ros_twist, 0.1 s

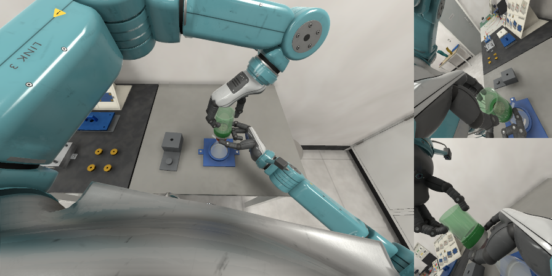R 375 1 153, 1 100 0, 100 -1 0, 34, tips 17 14 124, 15 81 125, 6 45 63. L 372 11 234, 0 0 -100, 51 -86 0, 49, tips 16 -8 124, 19 -76 125, 3 -70 125. Base. Head 11 59. Camera 121 12 539, 50 9 -86, 18 -98 0

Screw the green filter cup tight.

right_twist: {linear: {x: 0.002, y: -0.005, z: -0.002}, angular: {x: 0.00, y: 0.00, z: 0.00}}
right_gripper: {position: 0.039}
right_thumb: {thumb_x: 0.000, thumb_y: -0.029, thumb_z: 0.000}
right_index: {index_x: 0.000, index_y: 0.027, index_z: 0.000}
right_middle: {middle_x: 0.000, middle_y: -0.005, middle_z: 0.010}
left_twist: {linear: {x: 0.001, y: 0.001, z: 0.069}, angular: {x: 0.00, y: 0.00, z: 0.10}}
left_gripper: {position: 0.054}
left_thumb: {thumb_x: -0.003, thumb_y: 0.021, thumb_z: 0.000}
left_index: {index_x: 0.001, index_y: -0.026, index_z: 0.000}
left_middle: {middle_x: 0.000, middle_y: -0.036, middle_z: 0.001}
cmd_vel: {linear: {x: 0.000, y: 0.000}, angular: {z: 0.00}}
head: {pan: 0.00, tilt: 0.00}
